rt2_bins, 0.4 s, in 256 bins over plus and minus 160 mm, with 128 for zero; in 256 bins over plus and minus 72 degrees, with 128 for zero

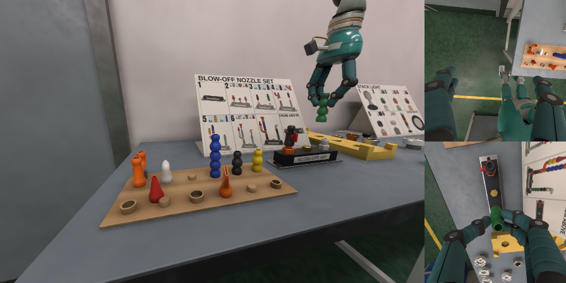R 477 -413 170, 4 0 -100, 99 -12 4, 14, tips 0 -15 145, 12 18 146, -12 15 146. L 464 246 338, 0 0 -100, 0 -100 0, 126, tips 0 75 145, 12 -74 147, -12 -74 147. Base. Head -16 15. Camera 189 -25 162, 93 -26 -26, -27 -96 0

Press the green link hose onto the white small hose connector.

0 129 106 98 128 128 133 255 128 128 128 128 126 127 128 128 128 128 128 128 128 128 128 0 128 128 128 128 128 128 128 128 128 128 128 128 128 128
